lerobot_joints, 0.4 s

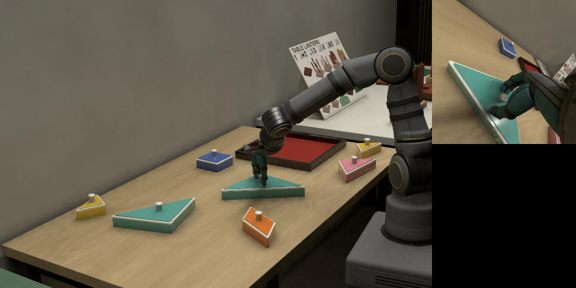R joints 49 12 61 118 -59 52 97, 472 -21 846, 0 0 -100, 65 -76 0, 39, tips 13 14 104, 18 65 105, 3 65 105. Torso joints 404. Base. Camera -189 1501 1497, 44 -84 -31, -89 -45 -4
{"j1.pos": 48.7, "j2.pos": 12.4, "j3.pos": 61.5, "j4.pos": 118.2, "j5.pos": -59.1, "j6.pos": 51.8, "j7.pos": 97.1, "grip.pos": 48, "thumb_x.pos": 12.9, "thumb_y.pos": 13.9, "thumb_z.pos": 104.1, "index_x.pos": 17.7, "index_y.pos": 65.5, "index_z.pos": 105.2, "middle_x.pos": 3.5, "middle_y.pos": 64.9, "middle_z.pos": 104.8, "t1.pos": 404.1, "forward.pos": 0.0, "left.pos": 0.0, "turn_left.pos": 0.0}

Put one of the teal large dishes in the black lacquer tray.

{"j1.pos": 49.1, "j2.pos": 11.9, "j3.pos": 61.5, "j4.pos": 118.4, "j5.pos": -58.7, "j6.pos": 51.4, "j7.pos": 96.7, "grip.pos": 49, "thumb_x.pos": 12.6, "thumb_y.pos": 13.4, "thumb_z.pos": 104.1, "index_x.pos": 17.7, "index_y.pos": 65.3, "index_z.pos": 105.2, "middle_x.pos": 3.4, "middle_y.pos": 64.4, "middle_z.pos": 104.8, "t1.pos": 404.1, "forward.pos": 0.0, "left.pos": 0.0, "turn_left.pos": 0.0}
